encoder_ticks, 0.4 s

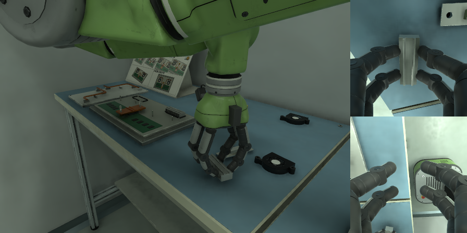R joints 62 -32 82 55 131 133 -109, 252 -525 107, 0 0 -100, -100 5 0, 29, tips 18 -23 147, 18 23 147, -18 23 147, -18 -23 147. L joints -61 29 12 53 142 115 2, 342 -265 23, 0 0 -100, 94 -34 0, 18, tips 18 17 146, 18 -17 146, -18 -17 146, -18 18 146. Torso joints 822. Base. Camera 36 -497 283, 59 70 -39, 76 -65 -1
2759,1686,2979,2676,3540,3561,811,29,18,-23,147,18,23,147,-18,23,147,-18,-23,147,1359,2380,2189,2648,3661,3357,2076,18,18,17,146,18,-17,146,-18,-17,146,-18,18,146,822,0,0,2048

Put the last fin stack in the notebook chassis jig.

2758,1687,2979,2675,3541,3561,811,29,18,-23,147,18,22,147,-18,23,147,-18,-23,147,1359,2362,2235,2673,3616,3437,2030,4,18,4,141,18,3,138,-18,3,138,-18,-2,138,822,0,0,2048
